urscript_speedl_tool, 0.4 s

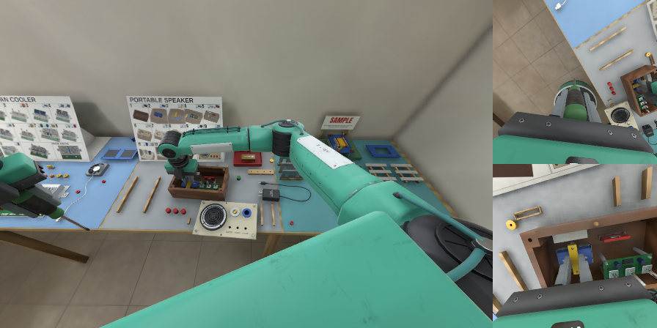R -240 572 401, 1 100 0, 100 -1 -7, 15. L -455 341 171, -3 100 2, 68 1 73, 29. Base. Head -20 49. Camera 613, 0 75 66, 100 0 0

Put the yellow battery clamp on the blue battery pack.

speedl(in_tool([-0.001, 0.000, -0.001, 0.00, 0.00, 0.00]), a=5) # right
rq_move(191) # right
speedl(in_tool([0.000, 0.000, 0.000, 0.00, 0.00, 0.00]), a=5) # left
rq_move(255) # left
set_base([0.000, 0.000, 0.000])
set_head([0.00, 0.00])
